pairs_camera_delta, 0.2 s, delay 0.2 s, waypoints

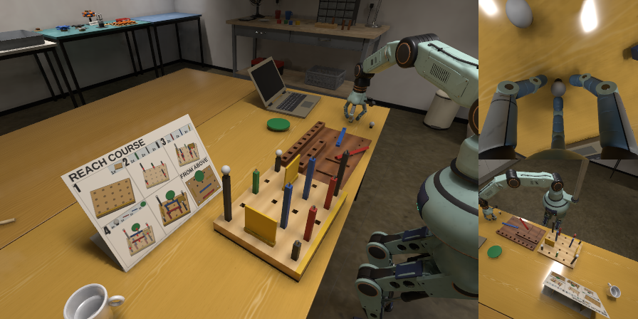R 600 -221 1385, 1 81 58, -100 -1 3, 41, tips 0 -29 147, 25 14 146, -24 14 146. Base. Camera 1373, -1 -81 -58

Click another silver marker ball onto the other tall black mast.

position x=+1 y=-1 z=+0 rotation rx=+0.0 ry=-0.1 rz=-0.1 grip=-22 thumb thumb_x=+0 thumb_y=+11 thumb_z=+0 index index_x=-10 index_y=-6 index_z=+0 middle middle_x=+8 middle_y=-5 middle_z=+0 | base forward=+0 left=+0 turn_left=+0.0
